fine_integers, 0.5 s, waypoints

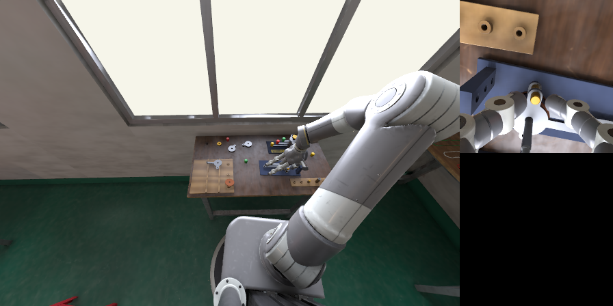R 505 -132 830, 0 -2 -100, -23 97 -2, 19, tips 0 -23 176, 30 124 157, 0 20 178, -30 124 158. Base. Camera 13 164 1595, 59 6 -81, 10 -100 0
50473,-13187,82981,-3662,31193,-305,1917,0,-2251,17556,3034,12433,15688,0,1996,17781,-3034,12359,15802,0,0,0

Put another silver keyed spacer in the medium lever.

50921,-7483,88179,-2633,31330,-35,3288,0,-2938,17561,3034,12349,15742,0,2748,17780,-3034,12487,15662,17,0,-3
